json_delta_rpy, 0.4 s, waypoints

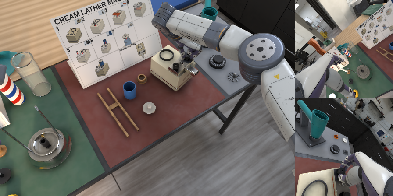R 668 -392 138, 0 0 -100, -43 -91 0, 16, tips 15 32 124, 24 63 125, 7 62 125, -10 43 56, -22 42 51. L 563 233 409, 0 0 -100, -100 0 0, 96, tips 15 12 123, 21 -106 124, 4 -106 125, -13 -107 122, -28 -104 102. Camera 227 82 794, 45 -29 -84, -54 -84 0

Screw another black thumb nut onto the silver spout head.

{"right": {"position": {"x": 1.3, "y": 0.8, "z": 1.9}, "rotation": {"roll": 0.4, "pitch": 0.0, "yaw": 1.8}, "grip": 0.26, "thumb": {"thumb_x": -0.1, "thumb_y": -5.2, "thumb_z": 0.2}, "index": {"index_x": 0.2, "index_y": 4.8, "index_z": 0.5}, "middle": {"middle_x": 0.5, "middle_y": 4.7, "middle_z": 0.5}, "ring": {"ring_x": -0.2, "ring_y": 0.3, "ring_z": -0.2}, "little": {"little_x": 0.4, "little_y": -0.1, "little_z": 0.0}}, "left": {"position": {"x": 0.5, "y": 0.1, "z": -0.5}}}
